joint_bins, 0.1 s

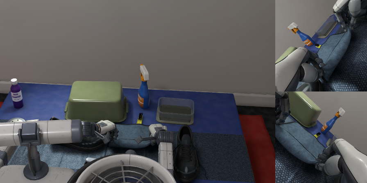R joints 15 58 6 97 67 -60 -9, 510 -373 60, 28 6 -96, 94 19 29, 0, tips 15 38 125, 22 53 126, 4 52 127, -13 47 122, -27 49 109. L joints 88 0 -95 81 42 -52 65, 509 -186 57, 23 -16 -96, -79 55 -28, 0, tips 16 -47 123, 21 -64 125, 4 -60 125, -12 -57 122, -28 -59 110. Torso joints 56. Camera -822 -350 1277, 82 3 -58, 6 -100 2

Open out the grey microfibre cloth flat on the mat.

109 127 141 136 129 131 126 0 128 128 128 128 128 128 128 128 128 128 128 128 128 128 128 124 129 126 138 115 121 139 0 128 128 128 128 128 128 128 128 128 128 128 128 128 128 128 128
